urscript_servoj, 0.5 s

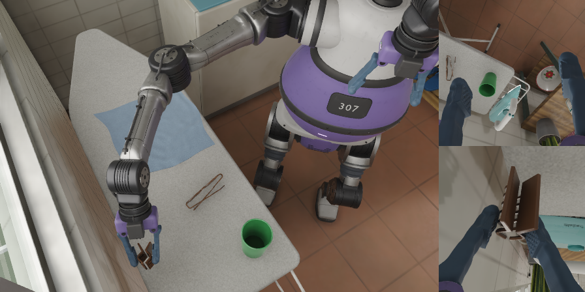R joints 84 46 -77 54 91 -61 -17, 722 -419 991, 52 21 -83, -38 93 0, 30. L joints 146 6 -105 75 -34 99 -114, 377 -10 1295, 0 0 -100, 0 100 0, 100. Torso joints 231. Camera 891 -199 1829, -51 -13 -85, -25 97 0
servoj([1.4590, 0.7998, -1.3498, 0.9382, 1.5881, -1.0597, -0.2993]) # right
rq_move(177) # right
servoj([2.5479, 0.0969, -1.8313, 1.3070, -0.6017, 1.7211, -1.9886]) # left
rq_move(0) # left
set_torso([0.231])

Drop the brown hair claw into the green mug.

servoj([1.5550, 0.8612, -1.3919, 1.3115, 1.4784, -1.1344, 0.0631]) # right
rq_move(216) # right
servoj([2.5473, 0.0986, -1.8318, 1.3117, -0.6025, 1.7176, -1.9875]) # left
set_torso([0.232])
